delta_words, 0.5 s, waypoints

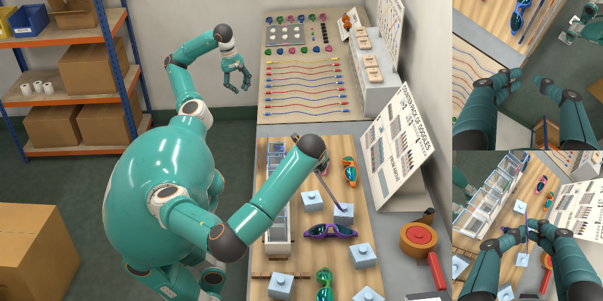R 156 903 1075, 12 78 62, 82 -43 38, 0, tips 0 -8 145, 12 6 146, -12 5 146. L -46 952 1646, 18 98 -1, -89 16 -42, 16, tips 0 17 145, 12 -16 146, -12 -16 147. Base. Camera 1220, -6 60 79, 99 11 0

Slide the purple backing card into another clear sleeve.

R left 82 up 54 away 12 tipaway 6 cw 29 tipleft 23t500511495i500492497m500492497 L right 0 close 1t500500500i500501500m500500500 B500500500
